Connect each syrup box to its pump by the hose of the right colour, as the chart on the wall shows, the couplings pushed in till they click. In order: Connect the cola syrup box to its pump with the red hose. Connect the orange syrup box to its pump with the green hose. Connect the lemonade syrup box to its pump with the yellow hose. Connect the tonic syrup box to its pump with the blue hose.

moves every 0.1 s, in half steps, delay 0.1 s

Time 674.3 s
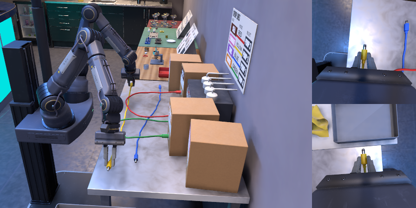C527 R465676459500590457400501502017e436576540 L470676654501590543600500498016e418564636

hold
R487488501502492506500 L488488496500508504500
R477478503504486509500 L477476492497516510500
R468468506503480514500 L468468489497522514500
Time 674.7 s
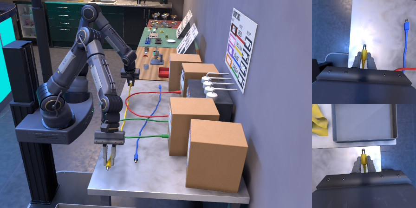C527 R463674459499591458400497497017e434574539 L468674654500591542600503492016e415563639

R461462509503474518500 L462462487496526517500
R456458509504472520500 L462460485495530519500
R456456509506472519500 L461458483496532521500
R458456508506470519500 L463458478495532519500
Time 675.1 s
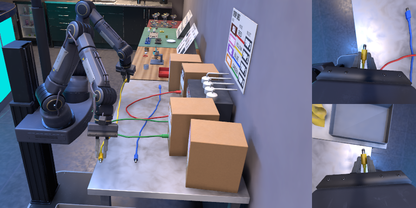C527 R456666461495592460403486479017e426570540 L461667651497592540595514474016e408562646

R462458509505468517500e448476499 L466458475494534517500
R471462509506466515500e447478496 L472462468493536516500
R479466513509466512500e445480487 L481466462494536511500
R490472513509466507500e444484479 L492472454492536507500
